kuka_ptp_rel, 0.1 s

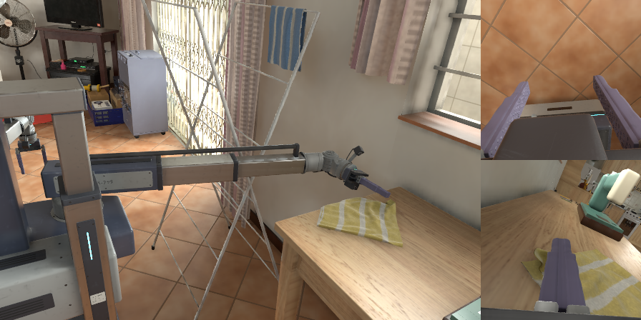R joints 104 218 218 91 72 70, -394 -999 808, -100 -7 -2, -8 94 33, 0. L joints -19 120 120 0 -90 19, 654 -42 577, 0 0 -100, 0 -100 0, 80. Torso joints 325. Camera -990 -148 1343, 78 -45 -43, -47 -88 5

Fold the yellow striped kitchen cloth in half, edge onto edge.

R: PTP_REL {A1 0.24, A2 3.8, A3 3.8, A4 1.39, A5 1.90, A6 4.58}
